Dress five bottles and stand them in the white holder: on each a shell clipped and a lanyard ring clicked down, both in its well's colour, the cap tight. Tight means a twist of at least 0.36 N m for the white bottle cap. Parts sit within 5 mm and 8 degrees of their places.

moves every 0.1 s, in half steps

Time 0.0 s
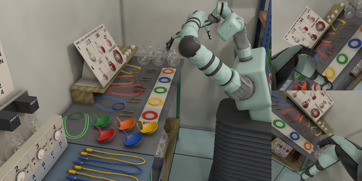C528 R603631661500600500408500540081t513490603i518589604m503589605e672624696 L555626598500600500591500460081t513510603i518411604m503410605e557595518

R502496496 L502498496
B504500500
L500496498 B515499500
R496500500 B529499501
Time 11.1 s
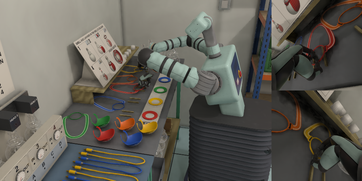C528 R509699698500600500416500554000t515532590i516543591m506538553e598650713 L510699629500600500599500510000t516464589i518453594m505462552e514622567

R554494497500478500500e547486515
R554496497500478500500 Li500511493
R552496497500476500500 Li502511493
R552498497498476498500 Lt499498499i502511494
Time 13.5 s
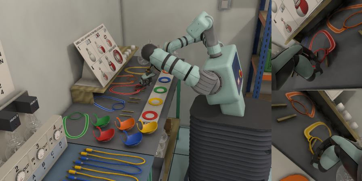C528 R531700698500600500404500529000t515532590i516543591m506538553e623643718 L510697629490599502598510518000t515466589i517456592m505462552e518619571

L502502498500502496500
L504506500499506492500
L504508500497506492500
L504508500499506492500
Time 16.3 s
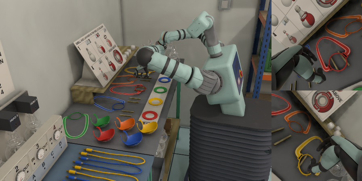C528 R525680694497600499402497521015t514520591i514558592m506536562e618639717 L506678619503600501599497490014t514480591i514443592m505464562e511615545

R424506437498484498500t499496499i500498499 L429494393502542496500t500503500i501502499m500500499
R428500439498486498500t500496499i501495499m500500498 L424496395502538500500t500504500i500502500m500499500
R434488442500486498500t500499499i500498500m500501500 L426494397502532504500t501499500
R441484442502488498500t501502500 L434496400500526506500m500500501
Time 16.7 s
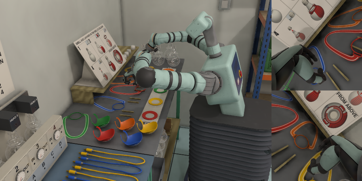C528 R506680679501600497400501508013t514520590i515554591m506537562e598644713 L487677593504600502591498459013t514480591i514445592m505463562e511625511

R447488445502490500500t501504500m500500501e428502467 L442502404500524506500t501495500
R455504453502490500500t501500500 L451510415498520504500t500499499i501502499
R466522464504490502500t500502499i500497499m500500499 L460520427498518504500t500499500i500500499
R483534481504492504500t499500500i500499500m499500500 L475536450498514504500t500500499i500502499
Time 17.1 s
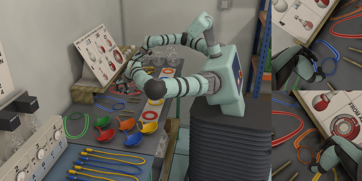C528 R497683670501600500400501500010t515522590i515553591m506537562e586645707 L477681575500600501584500446010t515477591i515446591m505464562e519630492

R496540496t500503499i501498499m500500499 L490548475498510502500t500497499i500503499m500500498
R502536500t500502501i500502501m500500501 L499546492t500494498i501506498m500500497
R504530500 L502538498t500499500i500498501m500500501
R504516500 L504522500t500501501m500500502
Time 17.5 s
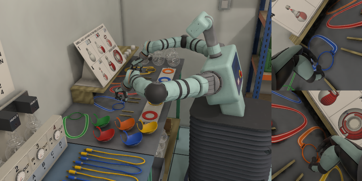C528 R497691669500600500400500499009t514524591i515555592m505537562e585650707 L476691573500600500582500443005t515474589i515448590m505464561e520633490

Lm500500502
hold
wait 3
R502498502
L502496502
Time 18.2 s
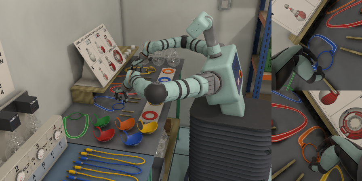C528 R497691670500600500400500499009t514524591i515555592m505537563e585650707 L476691573500600500582500443009t515476591i515445592m505464562e520634490

hold
hold
R502496500
hold
R504508500 L504508498
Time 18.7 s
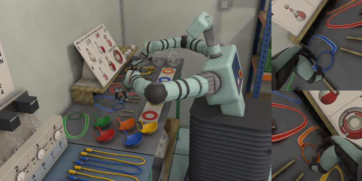C528 R497692670500600500400500499009t514524591i515555592m505537563e585650707 L476692574500600500582500443009t515476591i515445592m505464562e520634490

R504528500 L504528498500498500500
R504540500 L502538500
R504538500 L502538500500498500500
R504530500 L502530500
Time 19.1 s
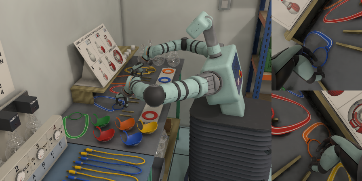C528 R497700670500600500400500499009t514524591i515555592m505537563e586655707 L476700574501600500583500444009t515476591i515445592m505464562e518637491

R504520500 L504520500
R504510498 L504510498
R502502498
hold
hold
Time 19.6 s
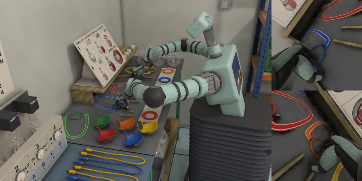C528 R497703670500600500400500499009t514524591i515555592m505537563e586657707 L476703573500600500583500444009t515476591i515445592m505464562e518639491

Rt500502500i500497500 Lt500497500i500503500
Rt500505500i500495500 Lt500495500i500505500
Ri500495500
Ri500494500 Li500505500
Ri501494500 Li501505500
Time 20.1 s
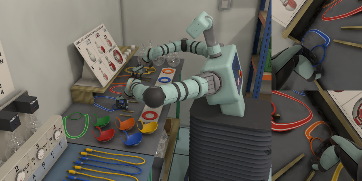C528 R497703670500600500400500499002t514528591i515550592m505537563e586657707 L476703573500600500583500444002t515471591i515450592m505464562e518638491

Ri501494500 Li501505500
Rt500502499i501494499 Lt500498500i501505500
Rt500504499 Lt500497500i500505500
Rt500504500 Lt500496500
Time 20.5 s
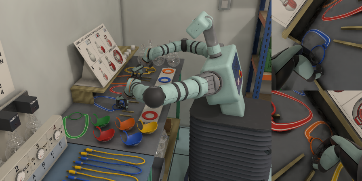C528 R497703670500600500400500499000t514530591i516544592m505537563e586657707 L476703573500600500583500444000t515470591i516455592m505464562e518638491

Rt500504500 Lt500496500
Rt500501499i500498499 Lt500500499i500502499
Rt501503498i501495497m500500498 Lt501498498i501504497m500500499
Rt501505496i501493495m500500497 Lt501496496i502507495m500500497
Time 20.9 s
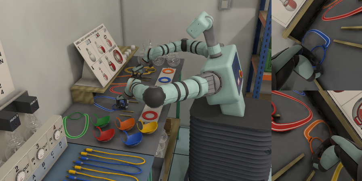C528 R497703670500600500400500499000t514532591i516543592m505537563e586656707 L476703573500600500583500444000t514468591i516456593m505464562e518638491

Lt501494497
Rm500500497 Lm500500497
Rt501506497i498494496m500500497 Lm500500497
hold
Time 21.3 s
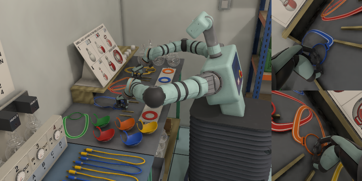C528 R497703670500600500400500499000t514532590i520541591m506537558e586657707 L476703573500600500583500444000t515469590i520458592m506464559e518638491

Lm500500497
Rm500500497
hold
Lt501494497i497506496m500500498
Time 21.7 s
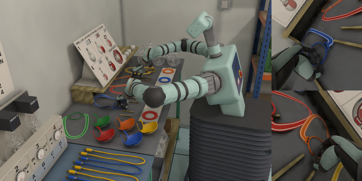C528 R497703670500600500400500499000t513531590i516542592m506537555e586656707 L476703573500600500583500444000t515469590i520458592m506464556e518638491

Rm500500498
R504492500 L502494502
R504488500 L504490504m500499498
R506486498t503506497m500501499 L506488504
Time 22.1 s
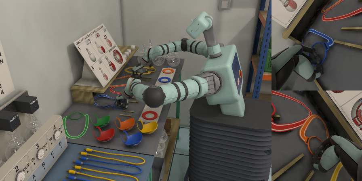C528 R498702670500600500400500499000t513531590i516542592m506537554e586656707 L476702574500600500583500444000t515469590i520458592m506463554e518638491

R508488499 L508488504t502493497
R508488499 L510490505e495490510
R510490499 L510492507e493496512
R510492499 L510492507e493504510
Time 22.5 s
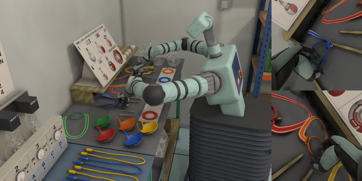C528 R499700669500600500400500499000t513531590i516542592m506538553e587655708 L478700575500600500583500444000t515469591i520458592m506463553e518637492

R510496499 L509494509e493502510
R510494497 L510494507
hold
L506498502
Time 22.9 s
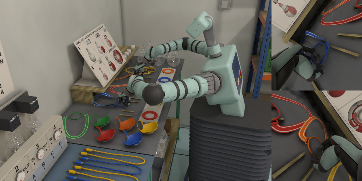C528 R501699669500600500400500499000t514531590i516542592m506538553e588654708 L479700576500600500583500444000t515468591i520458592m506463553e517637493

L502498502
hold
hold
hold
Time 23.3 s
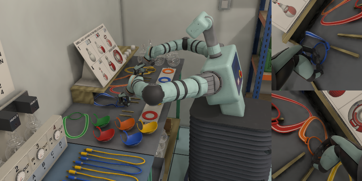C528 R500699669500600500400500499000t514531590i516542592m506538553e588654708 L479700577500600500583500444000t515468591i520458592m506463553e517637493

R506496498500506500500 L504494500500496502500
R510494499500514500500 L504492500500494502500
R512492497500516500500 L506490500500494500500
R514494497500516500500 L506490500500494500500
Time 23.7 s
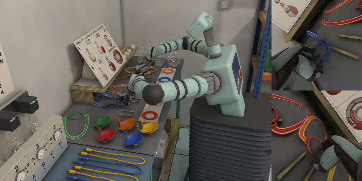C528 R502699669500600500400500508000t514531590i516542592m506538553e588654708 L480699577500600500585500447000t515468591i520458592m506463553e517636493

R514494499500518500500 L506490500500494500500
R512494497500516500500 L506490502500494500500
R512494497500514500500 L506490502500494500500
R512494497500512500500 L506490500500494500500
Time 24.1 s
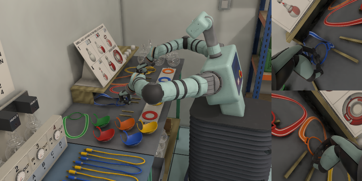C528 R505698668500600500402500521000t514531590i516542592m506538553e588653708 L481698577500600500588500452000t515468591i520458592m506463553e517636494

R512496497500510500500 L506492500500494500500
R512496495500508500500 L508494501500494500500
R512496495500508500500 L510494503500494500500
R514498495500510500500 L510494503500494500500t502496497i497505496
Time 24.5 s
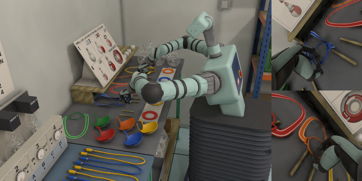C528 R507698667500600500404500528000t514531590i516542592m506538553e588652708 L482697577500600500590500456000t515468591i520458592m506463553e516635495

R514498495500508500500 L510496501500494500500t502495497
R512496495500508500500 L510496501500494500500i498506495
R512496495500508500500 L510494503500494500500t500495498i500505497
R512496495500508498500 L508496502498494500500
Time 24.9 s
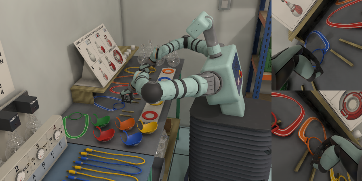C528 R509698666500600500406500533000t514531590i516542592m506538553e588651708 L483696578500600501592500460000t515467590i516459590m506463553e516635495

R512496495500510498500 L508496502500496500500t500494498
R512496495500508500500 L510496503500496502500
R512496495500508500500 L510496501500494502500
R512498495500510500500 L508496501500494500500
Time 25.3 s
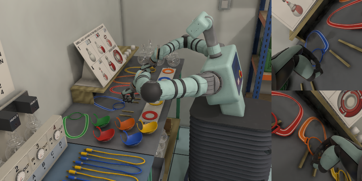C528 R512698665500600500409500541000t514531590i516542592m506538553e588650708 L485696578500600500593501464000t515467590i516459591m506463553e515635496

R512498495500508500500t503506498 L510496501500494500500
R512496495500508500500 L510496503500494500500
R512496497500508500500 L510496503500494500500
R512496497502508500500t501506497 L508496502500494500500
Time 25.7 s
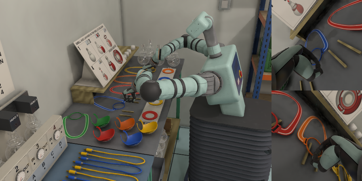C528 R514698664500600500411500546000t515532590i516541591m506538553e587650708 L487696579500600500595500469000t515467590i516459591m506463553e515635498

R512496495500506500500i501496497 L508496502500496500500
R512498495 L508494501500496500500
R512498497 L510494501500494500500
R512498497 L510496503500494500500
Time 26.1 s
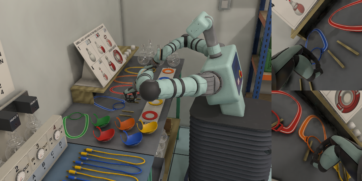C528 R516698663500600500412500548000t515533590i517541591m506538553e588649708 L488696579500600500596500473000t515467590i516459591m506463553e514635499

R512498497 L508496502500494500500
R512498497 L508496501
R514498497 L510496503500496500500
R514496497 L510496503500494500500
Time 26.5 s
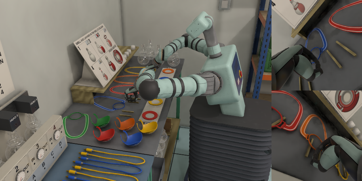C528 R519698663500600500412500548000t515533590i517541591m506538553e589649709 L489696580500600500597500476000t515467590i516459591m506463553e513634500

R512496497 L508496502500494500500
R512498497 L508496501500494500500
R508498497 L506496500
R504496498 L504496500
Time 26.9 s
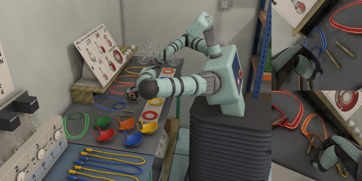C528 R521698662500600500412500548000t515533590i517541591m506538553e589648709 L491695580500600500598500480000t515467590i516459591m506463553e513634501

hold
hold
R494486502 L490488495
R488478503t500504498i500498498m500500501 L480482493t500496498i500502498m500500501
R484478505500496500500t500498500i499505500m500499504 L475484490500498500500t500502500i499495500m500500503
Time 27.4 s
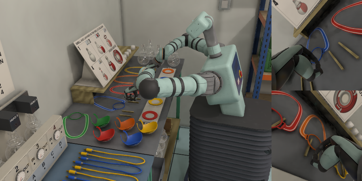C528 R520697663500600500412500548000t515533590i517541591m506538553e589647709 L489694579500600500598500479000t515467590i516459591m506463553e513633500

R480484507500492500500t499492501i498512501m500499506 L473490490500496500500t500508501i499488501m500501508
R475488508502490502500t500491502i498513501 L473496490500496500500t500510502i498488501m500500506
R477492509500488502500t500493501 L473500490500496500500t500508501m500500503
R488494505500492500500m500500502 L471500490500494502500t500504500m500500504
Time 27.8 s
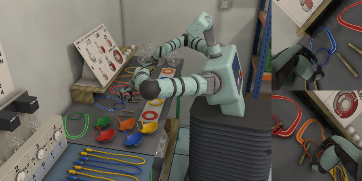C528 R514694664500600500409500541007t515525591i515554591m506537559e588648708 L482693577501600500598499482007t515475591i515447592m506463559e514634499

Rm500500504 L473498490
R502496500 L484498493500498500500
hold
hold
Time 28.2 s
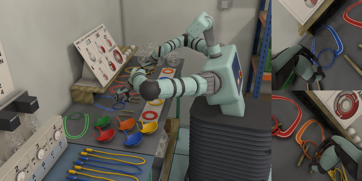C528 R513694665500600500408500540009t515524591i514555592m506537562e588648708 L477694576500600500599500485009t515476591i514445592m506464563e514634499

hold
R502512498 L504514500
R500528498 L506530502
R500530500 L504532502
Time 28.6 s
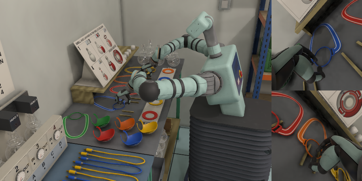C528 R513698665500600500408500540009t515524591i514555592m506537562e588650708 L478698576500600500599500485009t515476591i514445592m506464563e513636499

R500524500 L504528500
R502518500 L504520500
R502510500 L502512500
R502504500 L502504498
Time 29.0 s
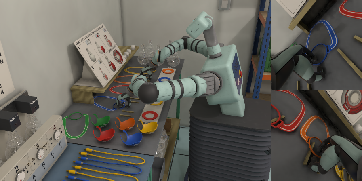C528 R513702665500600500408500540009t515524591i514555592m506537562e588653708 L478703576500600500599500485009t515476591i514445592m506464563e513639500

hold
L502498500
hold
Rt500503500i500497500 Lt500497500i500503500
Rt500505500i501495500 Lt500495500i501505500
hold
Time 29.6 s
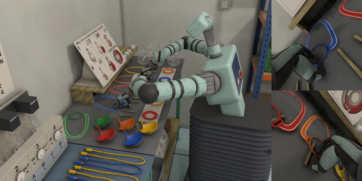C528 R513702665500600500408500540005t515527591i515552592m506537562e588653708 L478703576500600500599500485004t515473591i515449591m506464563e513639500

Ri501495500 Li501505500
Ri500495500 Li500505500
Ri500495500 Li500505500
Rt500502500i500495500 L502498500t500498500i500505500
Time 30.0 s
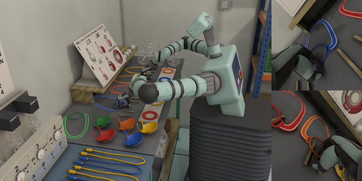C528 R513702665500600500408500540000t515529591i515546592m506537562e588653708 L478703576500600500599500485000t515471591i516454592m506464563e513639500

Rt500504500i501495500 Lt500496500i501504500
R502498498 L502500500t500496500
R502500498t500505499 Lt500496500i500500501
Rt500501498i500498498 Lt500499499i500502499m500500499
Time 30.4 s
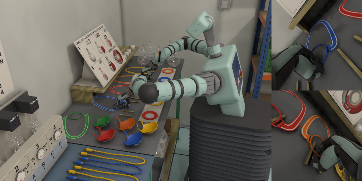C528 R513703665500600500408500540000t515532591i516544592m506537562e588653708 L478703576500600500599500485000t515468591i516456592m506464563e512639500

R502500500t501503497i501496497m500500498 Lt500497497i500504497m500500498
R502502500t501504497i501494496m500500497 Lt501495496i501506496m500500497
hold
R502500498t500505498m500500497 L502498498m500500497
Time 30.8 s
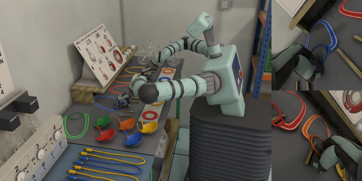C528 R513703665500600500408500540000t515533589i516541590m506537560e588653708 L478703576500600500599500485000t514469590i516456591m506463560e512639500

R502502500i501495497m500500497
R502502500 Lm500500497
Rm500500497 L502500500
Rt500505498
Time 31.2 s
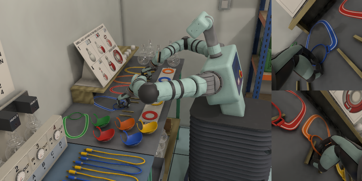C528 R513703665500600500408500540000t515533589i518541590m506537556e588654708 L478703576500600500599500485000t514469590i516456591m506463557e512639500

Rm500500497 Lm500500497
hold
Rm500500498
Rm500501498 Lm500499498
hold
